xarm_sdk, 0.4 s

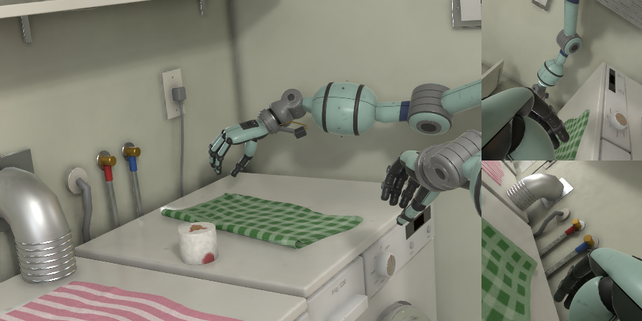R 646 -696 71, 42 -22 -88, 90 22 38, 26, tips 15 26 125, 21 68 126, 4 67 126, -13 68 122. L 464 -81 125, 29 -50 -81, 32 85 -41, 25, tips 15 -27 124, 21 -67 125, 4 -66 125, -13 -67 122. Camera 893 966 501, -16 -96 -24, -98 19 -10
right.set_servo_cartesian([645.6, -695.8, 71.1, 156.7, 17.2, 96.6])
right.set_gripper_position(233)
right.move_thumb(15.1, 26.2, 124.7)
right.move_index(21.2, 67.5, 125.6)
right.move_middle(4.0, 67.4, 125.6)
right.move_ring(-12.7, 67.6, 121.6)
left.set_servo_cartesian([464.4, -81.2, 125.3, -153.2, 24.3, 171.0])
left.set_gripper_position(217)
left.move_thumb(15.0, -26.9, 124.0)
left.move_index(20.8, -66.5, 125.2)
left.move_middle(4.0, -66.3, 125.3)
left.move_ring(-12.6, -66.7, 121.8)

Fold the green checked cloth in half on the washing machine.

right.set_servo_cartesian([647.2, -695.8, 57.2, 165.9, 29.8, 106.7])
right.move_thumb(15.2, 26.1, 124.7)
right.move_index(21.2, 67.6, 125.6)
right.move_middle(4.0, 67.5, 125.5)
right.move_ring(-12.7, 67.7, 121.5)
left.set_gripper_position(219)
left.move_thumb(14.9, -27.0, 124.0)
left.move_index(20.6, -67.0, 125.2)
left.move_middle(4.2, -66.7, 125.2)
